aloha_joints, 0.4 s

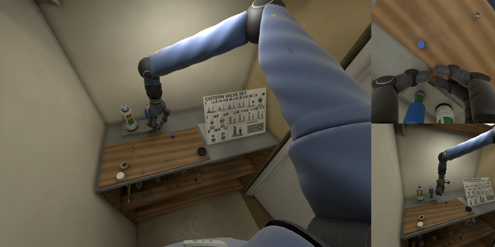R joints 106 15 -117 99 -65 12 40, 752 15 938, 0 0 -100, -67 74 0, 5, tips 0 -16 159, 15 10 160, -15 14 161. Torso joints 721. Camera 138 -20 1540, 70 -14 -70, -19 -98 0
[1.859, 0.270, -2.050, 1.732, -1.135, 0.203, 0.702, 0.03, 0.000, -0.016, 0.159, 0.015, 0.010, 0.160, -0.015, 0.014, 0.161, 0.721]

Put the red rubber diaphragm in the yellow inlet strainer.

[1.897, 0.181, -2.013, 1.516, -1.210, 0.337, 0.792, 0.00, 0.000, -0.013, 0.157, 0.015, 0.010, 0.160, -0.015, 0.009, 0.158, 0.722]
